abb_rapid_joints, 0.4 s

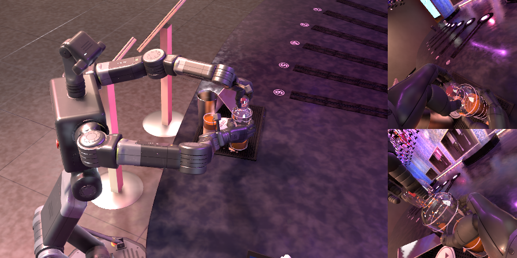R joints 94 30 -121 93 -19 -41 -152, 638 -32 1117, 48 86 -19, 87 -49 0, 69, tips 15 6 124, 21 89 125, 4 91 125, -13 93 122, -27 88 109. L joints 104 -12 -90 41 55 -91 80, 636 -41 1222, 14 9 -99, -86 -49 -16, 39, tips 14 -20 124, 20 -74 126, 4 -75 125, -12 -67 122, -27 -69 109. Torso joints 393. Camera -56 -1394 2239, 27 75 -61, 95 -31 3
T_ROB_R: MoveAbsJ [94.1,29.9,-120.7,92.6,-19.4,-41.0,-152.1], vmax, fine, tool0;
T_ROB_R: g_MoveTo 68.8;
T_ROB_R: Set_thumb [15.4,6.2,124.0];
T_ROB_R: Set_index [20.5,89.1,125.1];
T_ROB_R: Set_middle [3.7,90.9,125.1];
T_ROB_R: Set_ring [-12.7,93.2,121.5];
T_ROB_R: Set_little [-26.9,88.4,108.9];
T_ROB_L: MoveAbsJ [104.1,-11.9,-90.1,41.3,55.1,-91.5,79.6], vmax, fine, tool0;
T_ROB_L: g_MoveTo 39.4;
T_ROB_L: Set_thumb [14.3,-20.0,124.3];
T_ROB_L: Set_index [20.2,-74.0,125.6];
T_ROB_L: Set_middle [3.7,-74.8,125.4];
T_ROB_L: Set_ring [-12.3,-66.8,121.6];
T_ROB_L: Set_little [-27.3,-68.9,109.2];
Set_torso [392.8];

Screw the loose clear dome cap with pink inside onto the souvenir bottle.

T_ROB_R: MoveAbsJ [94.2,29.9,-120.7,92.7,-19.4,-41.0,-152.2], vmax, fine, tool0;
T_ROB_R: g_MoveTo 51.7;
T_ROB_R: Set_thumb [16.7,34.2,121.0];
T_ROB_R: Set_index [20.5,75.0,125.2];
T_ROB_R: Set_middle [4.6,84.7,125.4];
T_ROB_R: Set_ring [-12.8,86.2,121.8];
T_ROB_R: Set_little [-28.1,86.4,109.1];
T_ROB_L: MoveAbsJ [104.9,-11.8,-92.8,41.4,57.8,-90.4,80.3], vmax, fine, tool0;
T_ROB_L: g_MoveTo 24.7;
T_ROB_L: Set_thumb [16.8,-56.0,112.3];
T_ROB_L: Set_index [19.8,-49.4,118.2];
T_ROB_L: Set_middle [4.6,-58.3,119.6];
T_ROB_L: Set_ring [-12.3,-66.7,121.6];
T_ROB_L: Set_little [-27.3,-68.8,109.2];
